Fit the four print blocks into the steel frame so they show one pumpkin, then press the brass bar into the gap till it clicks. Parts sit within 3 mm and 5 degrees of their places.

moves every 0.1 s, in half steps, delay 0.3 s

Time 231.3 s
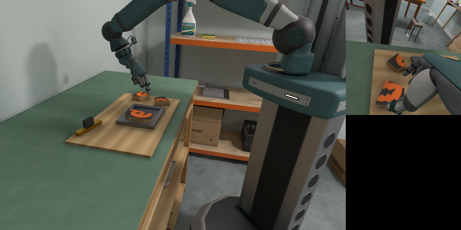C525 R472576482510596526574510434045t515506624i515588625m506543574e516485458

hold
hold
hold
R500510497
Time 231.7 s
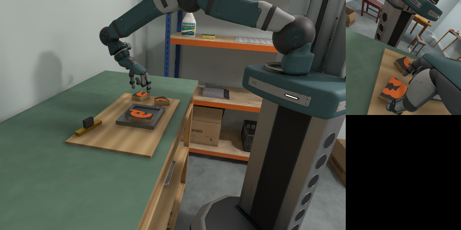C525 R471579484511598514582499443045t515506624i515588625m506543574e515491460

R501522496
R500526497
R499524499t500506500i500493500
R500516500t500512500i500487500
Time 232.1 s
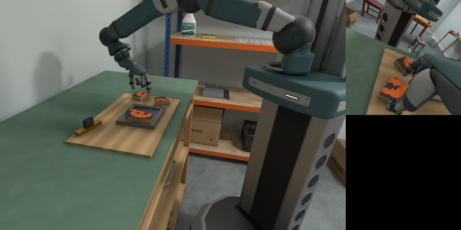C525 R471580483511598515582499443045t515506624i515588625m506543574e515492460

R500510500t500512500i500488500
Rt500510500i500495500
Rt500499500
Rt500503499i500494499m500500498
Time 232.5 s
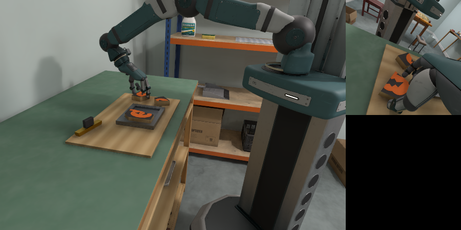C525 R471585483511598515582499443034t515513624i515579625m506543574e514494460

Rt501507499i501490499m500500497
R501498499t501509499i501490499m500500497
R503482497504502501500t501511499i501489499m500500497
R504464493510510504500i501489499m500500497
R509454475531530509500m500500497
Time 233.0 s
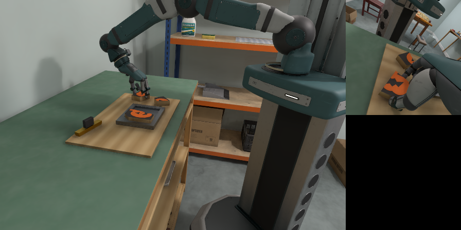C525 R471585483511598515582499443031t515514624i515577625m506543572e514494460

R512458455552556516500m500500497
R512468444558572522500
R512478446552578528500t500512499m500500497
R514486454543582530500
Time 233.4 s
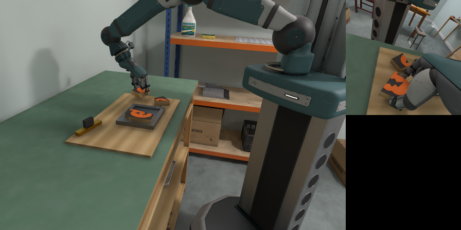C525 R472577479510594534567519428031t515514624i515576626m506543568e518478455

R514488456536584532500m500500497
R511490459528586534500
R509492461522588537500
R511492462515590538500t501511499m500501499
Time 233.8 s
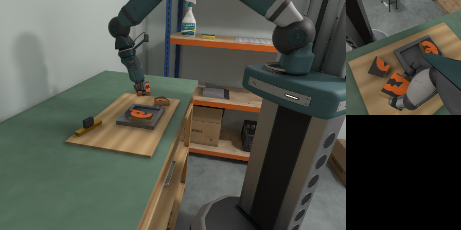C525 R475573468519581556512554417031t515515624i515577626m506543565e526461446

R512492461508590540500
R512494461499590540500
R513496462492590541500
R513498462486588544500
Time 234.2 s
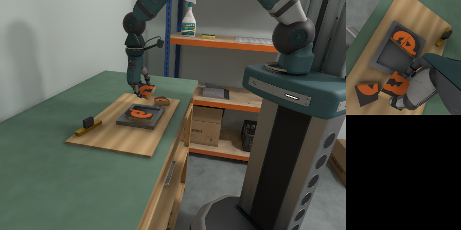C525 R478571459531582548446557438031t515515624i515577626m506544563e536450442

R516500462479586545500
R518502461474584545500
R519504465468580545500
R518506469468566539500
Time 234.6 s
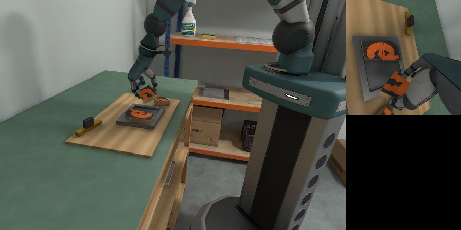C525 R481572450526594520406530484031t515515624i515577626m506544563e545443439

R515508475473550532500
R510512482480534522500
R509514489486520514500
R504510493493510507500
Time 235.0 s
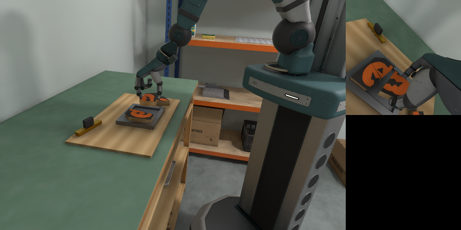C525 R483573443501600491404504527031t515514624i515576626m506544563e549440438

hold
hold
hold
R500508503499502501500
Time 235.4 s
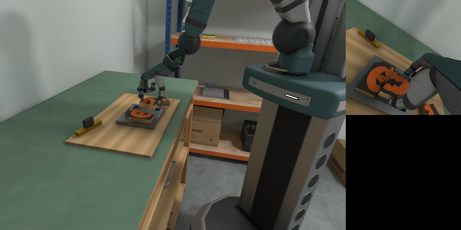C525 R484575441493599485407499537031t515514624i515576626m506544563e547442438

R500518503500502503500
R501528501
R503532500
R503530500
R500522500t501508499i501492499
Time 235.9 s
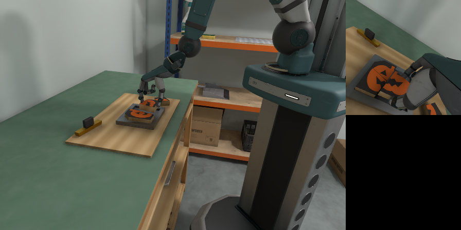C525 R484578441492598484407498537031t515514624i515576626m506544563e544444438

R499512501t500503500i500497500
R500508500t500499500i500501500
Rt500497500i500503500
Rt500495500i500505500
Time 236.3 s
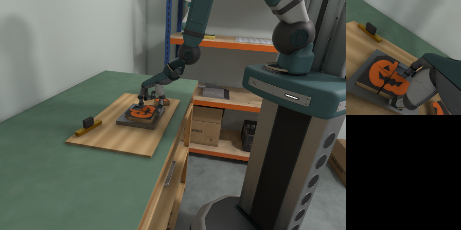C525 R484583441492598484407498537032t515514624i515577626m506544563e539447439

Rt500491500i500510500m500499505
Ri500507500m500499507
Rt500494500m500499508
R500496500t500500499m500500506
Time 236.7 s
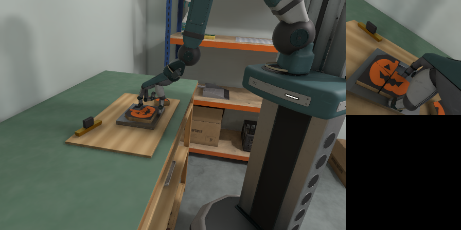C525 R484583441492598484407498537039t515510625i515583626m506544564e539448439

R500482500499502501500t500502500m500500504
R503468506499504501500t500501500i500502500
R518464533493520504500t500499500
R530470563486538508500
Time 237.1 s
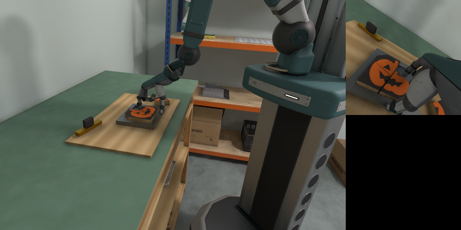C525 R484582441492598484407498538045t515506624i515587626m506543573e540447439

R535482580481548512500m500500501
R537494584481550515500
R538500588483552517500
R539506590484550515500
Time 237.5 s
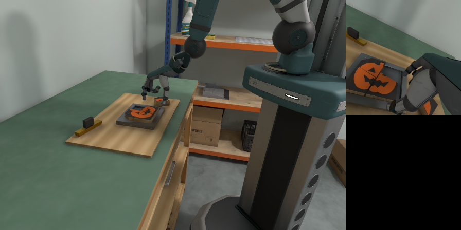C525 R489576452482596478419498558046t515505624i515589626m506543574e547442443

R533510577486542514500
R526514561488534511500
R518516541493522507500
R512516524496512504500
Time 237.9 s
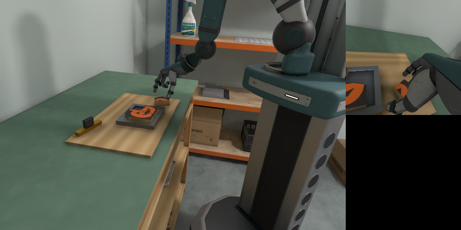C525 R495576468463590476443499582046t515505624i515589626m506543574e547444452

R507510513500506503500
hold
hold
hold
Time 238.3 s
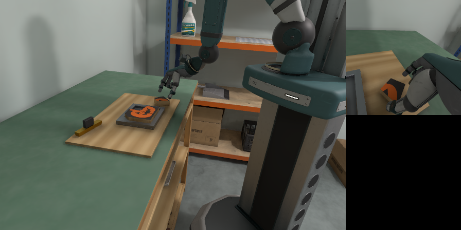C525 R497579474457588477453500588046t515505624i515589626m506543574e545447457

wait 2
R503510500
R504520501499502501500
R501524501
R500522500t500507500i500496499
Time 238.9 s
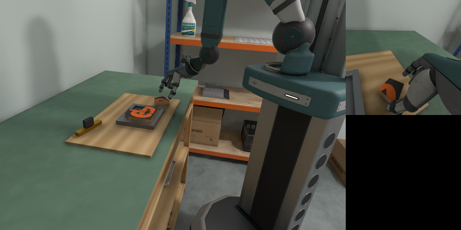C525 R498580474457588478453499588046t515505624i515589626m506543574e545448457

R501518499t500513500i500490499
R500510500i500489500
Rt500501500i500498500
Rt500503500i500496500m500500499
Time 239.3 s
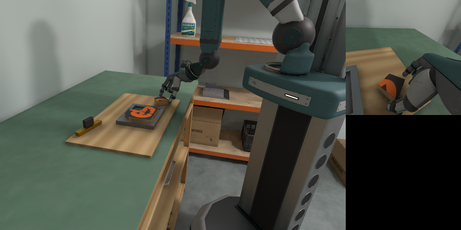C525 R498584474456587478454500589039t515510624i515584625m506543574e541452460

Rt501507499i501492499m500500497
Rt501510499i501489499
R500500500501498499500m500500497
R500500500504492493500t500510499i501489499m500500497
R497500500509484486500t500511499m500500497
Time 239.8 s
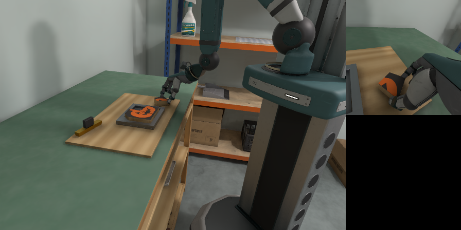C525 R498585474456587478454500589031t516515624i515579625m506543572e540453460

R494498497515474478500m500500497
R493498498519464473500
R494498497522460471500m500500497
R493498496522458474500
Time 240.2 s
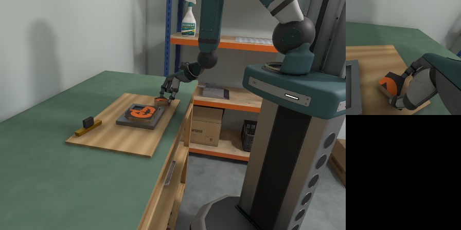C525 R498585474467592479444499583031t516515624i515578625m506543568e542450458

R493498496523458478500m500500497
R493498496524456482500
R496500493526456483500
R496500493526456486500m500501498
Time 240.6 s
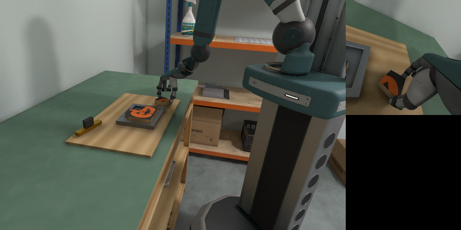C525 R497585474490599489422500563030t515516624i516578625m506543565e544447456

R497500494527456488500
R499500493527458491500
R500500494526462492500
R500498494521470493500
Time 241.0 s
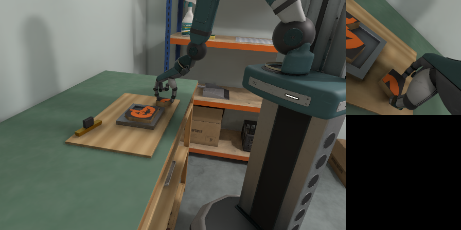C525 R497585473502600507406499535031t516516624i516578625m506544563e544447454

R499482496511482497500
R493464493503494500500
R474448475491504503500
R450446454482508504500
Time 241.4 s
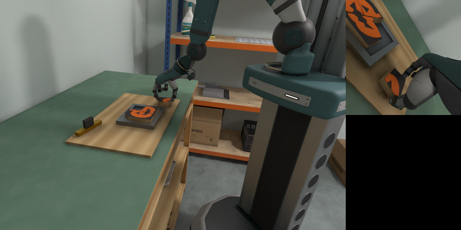C525 R497583473503597523401500513031t515516624i516578625m506544563e545446452

R432460441477512505500
R425480436474512505500
R433496442479512504500
R447504451483510503500
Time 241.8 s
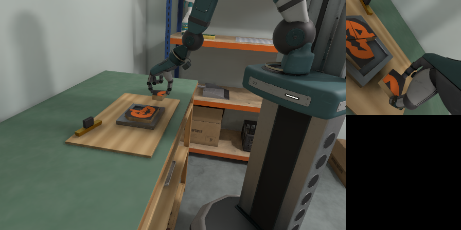C525 R488574465501599512402499518031t515516624i516578625m506544563e550441445

R465510464487506501500
R478512477493504501500
R490510487
R497504494
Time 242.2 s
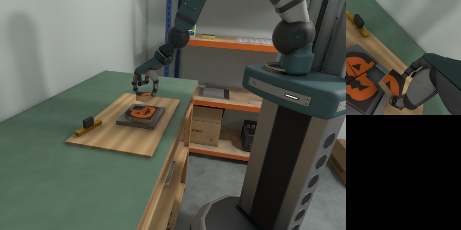C525 R477574455500600499403500525031t515516624i516578625m506544563e545443442

hold
hold
R504490521499506501500
R511482545499512501500
R518484577500518500500
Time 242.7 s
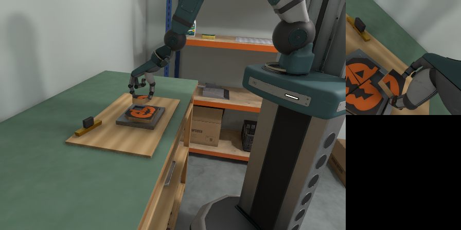C525 R475575453500600498403500526031t515516624i516578625m506544563e544444442

R524494597500524500500
R524502594500522500500
R523506581500518500500
R516510557501512499500
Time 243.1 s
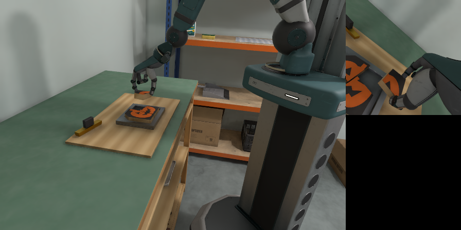C525 R478573464499600498406500535031t515516624i516578625m506544563e547443447

R509512538500508500500
R505508520
hold
R503500503
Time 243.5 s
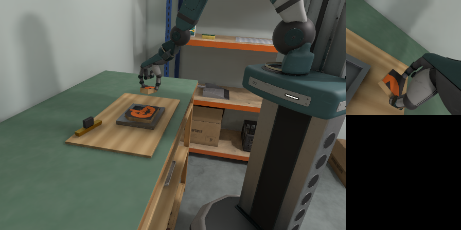C525 R481574478499600498411500546031t515516624i516578625m506544563e547444452

hold
R499500501500500500500
R500500500
R501510499
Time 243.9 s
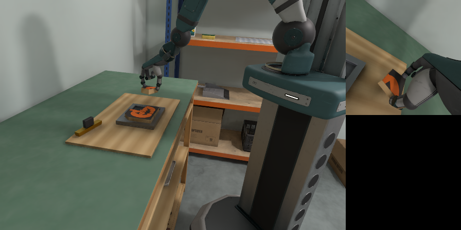C525 R482575480499600498412500547031t515516624i516578625m506544563e547445453

R503526500t502510499i500490499m500501500
R503540500
R503544500
R503536500t500505500i500495500
R503522500t499500500i501500500m500499500
